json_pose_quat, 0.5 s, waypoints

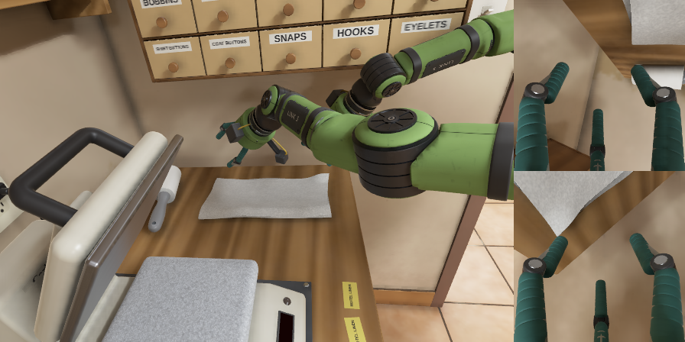R 637 120 969, 54 12 -83, 52 73 44, 76. L 794 278 974, 73 14 -66, -59 62 -52, 76. Camera 191 610 1363, 69 -45 -56, -61 -79 -11
{"right": {"position": [0.637, 0.120, 0.969], "rotation": [0.241, 0.332, 0.898, 0.158], "gripper": 0.076}, "left": {"position": [0.794, 0.278, 0.974], "rotation": [0.392, -0.418, 0.811, -0.117], "gripper": 0.076}}

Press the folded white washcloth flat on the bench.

{"right": {"position": [0.640, 0.123, 0.956], "rotation": [0.232, 0.334, 0.900, 0.158]}}
